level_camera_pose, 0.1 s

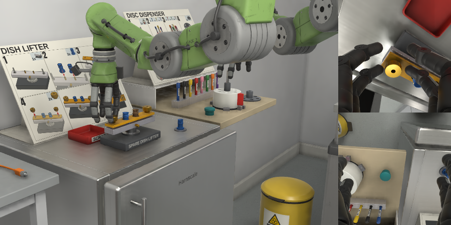R 215 250 1422, 0 100 0, -53 0 -85, 126, tips 18 -74 147, 18 74 147, -18 74 147, -18 -74 147. L -168 328 1155, 0 100 0, 12 0 99, 32, tips 18 24 147, 18 -24 147, -18 -24 146, -18 24 147. Base. Camera 422, 0 27 96, 100 -1 0
R554562605500600500447500415126t500500500i500500500m500500500r500500500 L458582539500600500512500599032t500500500i500500500m500500500r500500500 B500500500

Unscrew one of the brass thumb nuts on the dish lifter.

L459582541500600500553500585032r500501500
